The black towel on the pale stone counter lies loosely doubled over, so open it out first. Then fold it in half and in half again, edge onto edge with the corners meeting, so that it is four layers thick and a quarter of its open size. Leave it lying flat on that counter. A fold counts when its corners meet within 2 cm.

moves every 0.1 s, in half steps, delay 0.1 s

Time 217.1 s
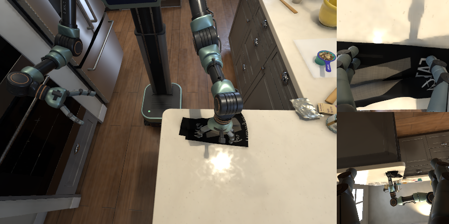C562 R395640334572570494513495599126t500425645i512574647m488574647e365617415 L538664302499599487401501515120t500570645i512432647m488432646e531608390

hold
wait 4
Lt500499500
L500500500500498500500
L498502497
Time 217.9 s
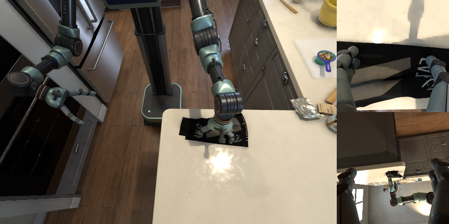C562 R395640334572570494513495599126t500425645i512574647m488574647e365617415 L538664302499599487401501515120t500569646i512432647m488432646e531608390

L494500494500496500500t500499500m500500501
L492500491
L491500489499494498500m500501501
L490500487497494499500
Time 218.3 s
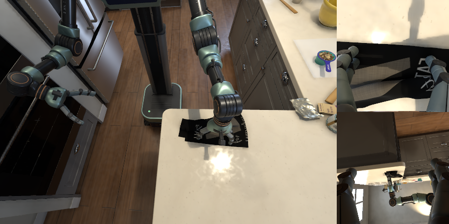C562 R395640334572570494513495599126t500425645i512574647m488574647e365617415 L537664300499599487401501512120t500569646i512432647m488430647e530606388

L490500487498494501500m500502501
L491500489500494500500
L490500487500494500500m500503501
L490500487500494500500t500501500m500503500
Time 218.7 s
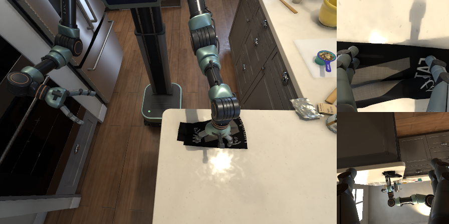C562 R395640334572570494513495599126t500425645i512574647m488574647e365616415 L535664297500599487400501507120t500569645i512432647m488431647e527604385

L489500488500494500500
L489500488498494501500m500503500
L490500487498494501500
L492500491500496500500
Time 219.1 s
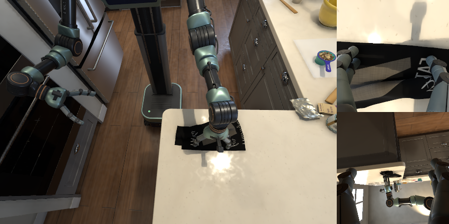C562 R395640334572570494513495599126t500425645i512574647m488574647e365617415 L533664295500599487400501503121t500570645i512432647m488432646e525600382

L493500492500496500500t500499500
L495500496
L496500498
hold
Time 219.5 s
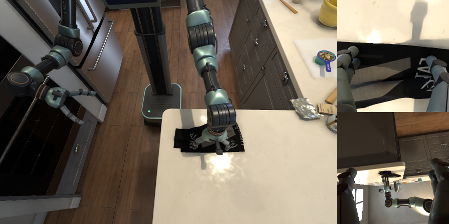C562 R395640334572570494513495599126t500425645i512574647m488574647e365617415 L532664292501599487400501500120t500569645i512432647m488432646e524597379

hold
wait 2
L500484507500502500500m500502501
L499470510501504502500
L500464512501510502500m500499500
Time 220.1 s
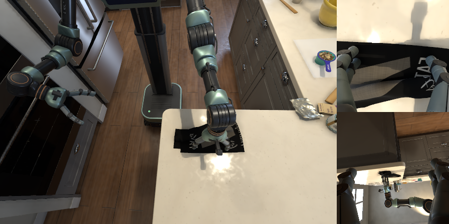C562 R395640334572570494513495599126t500425645i512574647m488574647e365617415 L532663292501599487400501500119t500569645i512432647m488433647e524597380

L499462514500516500500
L500468521502520499500
L502474520502522499500
L501486513502516499500
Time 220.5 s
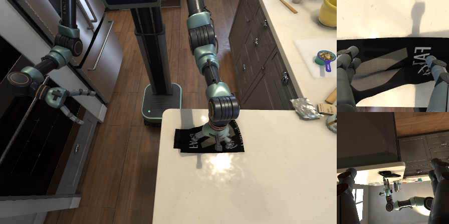C562 R395640334572570494513495599126t500425645i512574647m488574647e365617415 L531656295499599488401500511119t500569645i512432647m488433647e525600382

hold
L499498503
hold
L500496504500502500500t500495500i500503500m500504500
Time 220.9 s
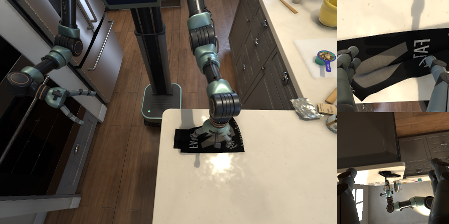C562 R395640334572570494513495599126t500425645i512574647m488574647e365617415 L532654296499599489402501518119t500569645i512432647m488433647e526601383

L501490513501512497500t500488500i500511500m500512500
L503486521501522497500t500488500i500511500
L503486526501528497500t500491500i500511500m500511500
L503486526501528497500t500495500i500511500m500511500
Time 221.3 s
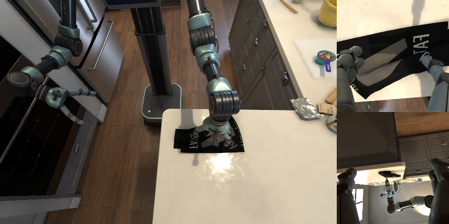C562 R395640334572570494513495599126t500425645i512574647m488574647e365617415 L532653298499599489404502527101t500559645i512441647m488442647e527603384

L501488527502528496500t500496500i500511500m500511500
L501490527502528496500t500495500i500511500m500511500
L501494527503528498500t500493500i500511500m500512500
L501496527502528499500t500492500i500511500m500512500
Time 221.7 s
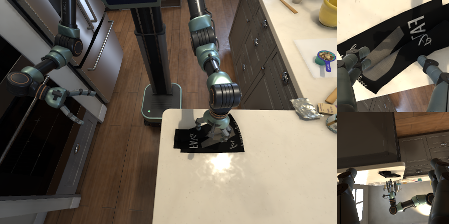C562 R395640334572570494513495599126t500425645i512574647m488574647e365617415 L532651303499600490411504545085t500554646i512452647m488452647e528607388

L501498527502526499500t500491500i500511500m500512500
L501498527503526498500t500491500i500512500m500511500
L502500524503528498500t500492500i500505500m500505500
L502500524503528498500t500489500i500506500m500505500
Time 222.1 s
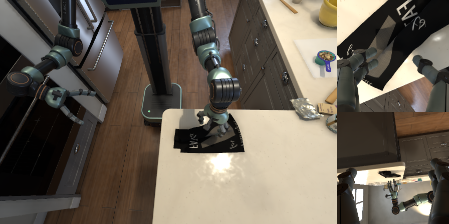C562 R395640334572570494513495599126t500425645i512574647m488574647e365617415 L532650309499600492424504565060t500543646i512466647m488467647e530610392

L502500524503526498500t500488500
L501500527503528498500t500498499i500505499m500504499
L501502527503528498500t500498500i500502500m500501500
L501502527504528500500t500497499i500502499m500502499
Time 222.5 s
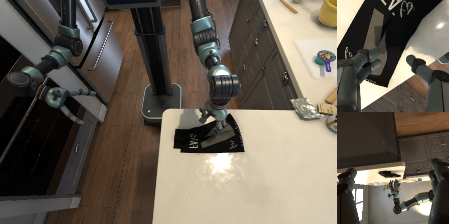C562 R395640334572570494513495599126t500425645i512574647m488574647e365617415 L533651314499600495440504580043t500532646i512471647m488472647e531612395

L502504524503524501500t500491499i500505499m500505499
L501506522502522499500t500499500i500501500m500501500
L501506518503518498500t500496500i500503500m500503500
L502504515502514499500t500501501i500497501m500497501
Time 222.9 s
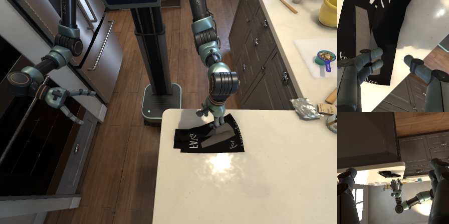C562 R395640334572570494513495599126t500425645i512574647m488574647e365617415 L533652319499600497456502590036t500528645i512475646m488475646e533614398

L500500509500508500500
hold
Li500499500
hold
L501502502
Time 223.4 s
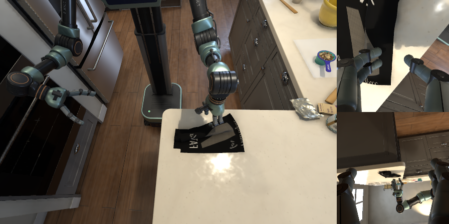C562 R395640334572570494513495599126t500425645i512574647m488574647e365616415 L533653321499600498462502593039t500529646i512472647m488473647e533615399

L501516502
L500530504
L499536505
L500534504
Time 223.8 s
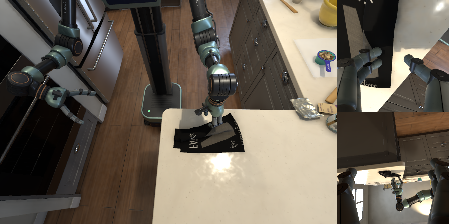C562 R395640334572570494513495599126t500425645i512574647m488574647e365617415 L533656321499600498462501593039t500529646i512472647m488473647e533616400

L500520504
L499506503
hold
hold
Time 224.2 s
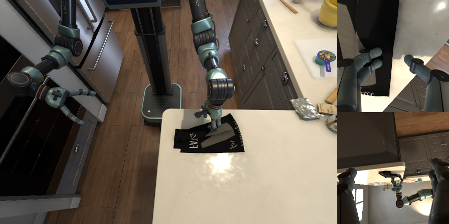C562 R395640334572570494513495599126t500425645i512574647m488574647e365617415 L533662321499600498462501593039t500529646i512472647m488473647e532617401

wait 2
L499500503
L499502503
L499504503
L501506502
L502506503
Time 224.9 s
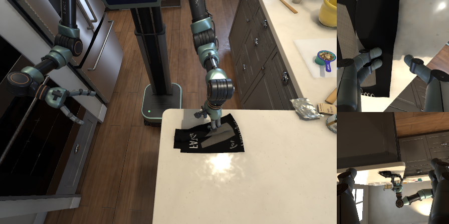C562 R395640334572570494513495599126t500425645i512574647m488574647e365617415 L533662321499600498462502593039t500529646i512472647m488473647e532617402

L499504503
L499504503
L501504502
L502506503i500499500
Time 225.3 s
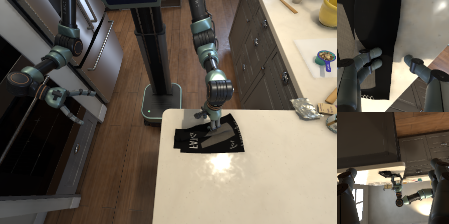C562 R395640334572570494513495599126t500425645i512574647m488574647e365616415 L533664321499600498462502593039t500529646i512473647m488473647e532617402

L499498503m500499500
hold
hold
L501498502
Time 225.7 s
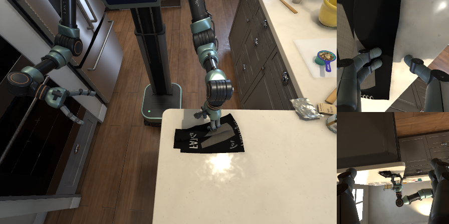C562 R395640334572570494513495599126t500425645i512574647m488574647e365616415 L533664321499600498462502593039t500529646i512472647m488472647e532617402

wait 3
Lt500495500i500505500m500505500
hold
Lt500495500i500505500m500505500
Lt500495500i500505500m500505500
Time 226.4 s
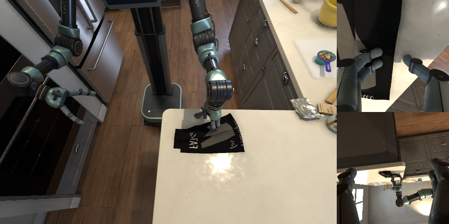C562 R395640334572570494513495599126t500425645i512574647m488574647e365616415 L533664321499600498462502593033t500526646i512475647m488475647e532617402

Lt500495500i500505500m500505500
Lt500495500i500505500m500505500
Lt500495500i500505500m500505500
Lt500495500i500505500m500505500
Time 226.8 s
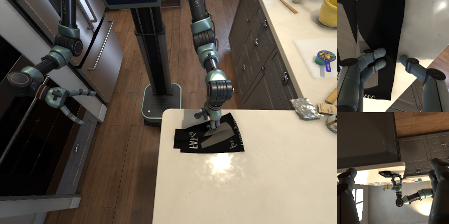C562 R395640334572570494513495599126t500425645i512574647m488574647e365617415 L533664321499600498462502593023t500520646i512480647m488480647e532617402

Lt500495500i500505500m500505500
Lt500495500i500505500m500505500
Lt500495500i500505500m500505500
L501500502t500495500i500505500m500505500
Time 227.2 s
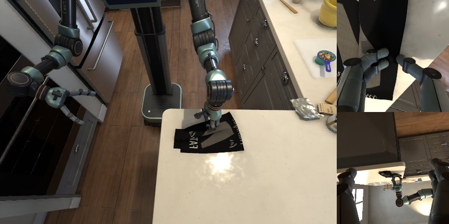C562 R395640334572570494513495599126t500425645i512574647m488574647e365617415 L533664321499600498462502593012t500514646i512485647m488486647e532617402

Lt500495500i500505500m500505500
Lt500495500i500505500m500505500
L500502504t500494500i500505500m500506500
Lt500494500i500506500m500506500
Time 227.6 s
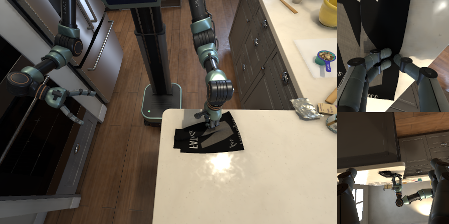C562 R395640334572570494513495599126t500425645i512574647m488574647e365616415 L533664321499600498462502593002t500510646i512490647m488490647e532617402

Lt500493499i500506499m500507499
Lt500498499i500506500m500502499
L501504502t500495498i500502499m500504498
L502502499t500492496i500503498m500507497
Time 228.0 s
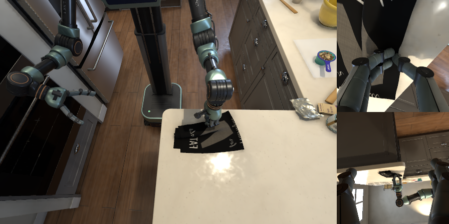C562 R395640334572569494513495599126t500425645i512574647m488574647e365616415 L533663322499600498462502593000t500507647i512496647m488492648e532617402

L502502499t500488495i500505497m500510496
L503502498
L503502498
L503502498
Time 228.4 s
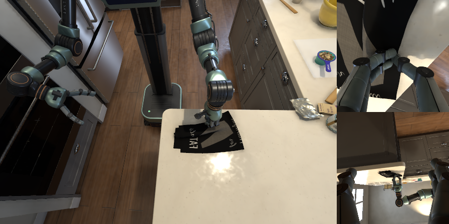C562 R395640334572569494513495599126t500425645i512574647m488574647e365616415 L534664321499600498462501593000t500505646i512498646m488493647e532617401

L502502496
L502502496
L502500496
L502502496
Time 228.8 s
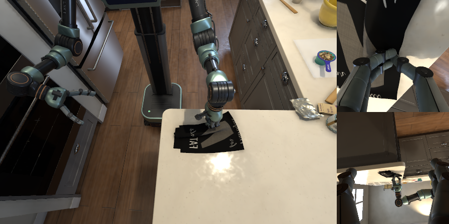C562 R395640334572569494513495599126t500425645i512574647m488574647e365616415 L534664320499600498462501593000t500504646i512498646m488493647e532616400

hold
L501500502
hold
L501502502
hold
hold
L501502502
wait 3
L502494503t500490495i500505498m500510496
